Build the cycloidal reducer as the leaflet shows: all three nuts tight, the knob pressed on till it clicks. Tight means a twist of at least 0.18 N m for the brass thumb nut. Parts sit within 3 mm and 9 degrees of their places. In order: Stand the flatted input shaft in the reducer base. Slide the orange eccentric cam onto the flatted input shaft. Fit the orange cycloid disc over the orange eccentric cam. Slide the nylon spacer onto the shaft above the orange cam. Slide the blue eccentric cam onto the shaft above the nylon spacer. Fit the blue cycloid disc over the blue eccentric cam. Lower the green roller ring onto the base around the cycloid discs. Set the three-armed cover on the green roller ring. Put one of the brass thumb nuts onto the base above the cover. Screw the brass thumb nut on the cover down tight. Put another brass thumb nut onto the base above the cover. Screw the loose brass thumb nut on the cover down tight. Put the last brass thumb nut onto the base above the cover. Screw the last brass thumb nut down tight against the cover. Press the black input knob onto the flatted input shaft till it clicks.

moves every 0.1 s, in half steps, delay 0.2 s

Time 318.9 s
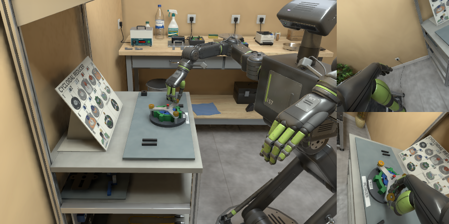C527 R511633539500600499426500433015t513531624i525562625m503561625r490543556l478542551e585586604 L570590377500600500594500534096t515512623i521394624m504394625r487393622l472396602e646579344

R498498499502516501500i495479491
R501498498500510500500
R505498496500506500500t510537482m497482491
R505498496500506500500
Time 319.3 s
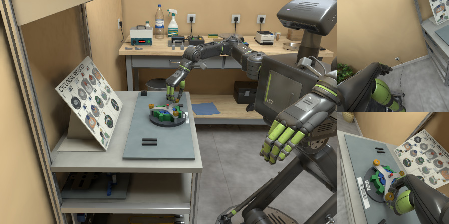C527 R510633539500600499418499442016t515531624i525563625m509561625r490543556l478542551e586585604 L569590377500600500594500534096t515512623i521394624m504394625r487393622l472396602e646579344

R505498496500508500500
R502498496500508500500
R502498496501512498500
R502498496501518498500
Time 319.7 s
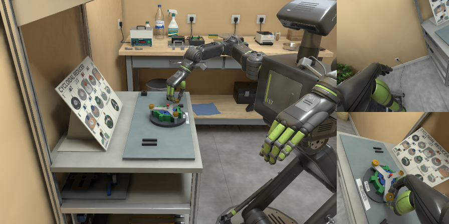C527 R510633539500600499415499447016t514531624i524563625m509561625r490543556l478542551e586585604 L570590377500600500594500534096t515512623i521394624m504394625r487393622l472396602e646579344

R501498498500518500500
R501498498500516500500t513537482i496479491m496481490
hold
hold
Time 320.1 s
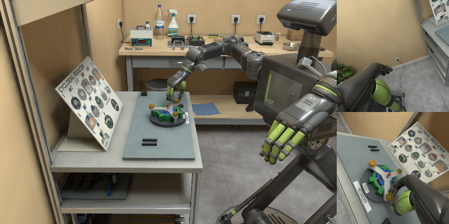C527 R511633539500600499410500457016t512531624i524562625m508561625r490543556l478542551e586585604 L570590377500600500594500534096t515512623i521394624m504394625r487393622l472396602e646579344

hold
Rt515537481
R500498500500500500500
hold
